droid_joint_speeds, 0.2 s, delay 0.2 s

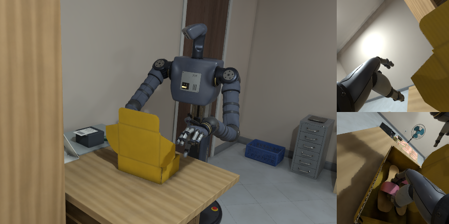R joints 45 11 -41 68 64 -75 -51, 578 -12 44, 0 0 -100, 13 99 0, 16, tips 14 31 123, 23 63 124, 6 60 123, -10 42 56, -22 42 51. L joints 29 16 -7 88 14 -31 10, 742 255 223, 74 -11 -67, -67 -3 -74, 90, tips 15 6 125, 24 -99 126, 7 -99 125, -10 -40 66, -21 -39 59. Torso joints 724. Base. Camera 1723 668 661, -86 -43 -27, -46 88 7

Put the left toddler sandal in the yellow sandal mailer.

[0.00, 0.00, 0.00, 0.00, 0.00, 0.00, 0.00, 0.99, 0.000, 0.000, 0.000, 0.000, 0.000, 0.000, 0.000, 0.000, 0.000, 0.000, 0.000, 0.000, 0.000, 0.000, 0.000, 0.00, 0.00, 0.00, 0.00, 0.00, 0.00, 0.00, 0.06, 0.000, 0.000, 0.000, 0.000, 0.000, 0.000, 0.000, 0.000, 0.000, 0.000, 0.000, 0.000, 0.000, 0.000, 0.000, 0.000, 0.000, 0.000, 0.00]
